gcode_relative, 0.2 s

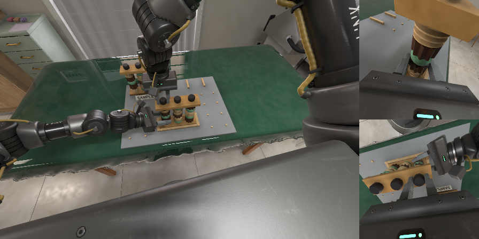R 470 -35 195, 0 0 -100, 9 100 0, 28. L 471 -39 69, 15 -90 -41, -99 -17 0, 45. Camera 117 -16 597, 52 -13 -84, -24 -97 0

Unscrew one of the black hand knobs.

T1 G91 G1 X-0.7 Y0.0 Z-1.7 A0.0 B0.0 C0.0 S21.5
T2 G91 G1 X0.0 Y0.0 Z0.0 A0.0 B0.0 C0.0 S34.7
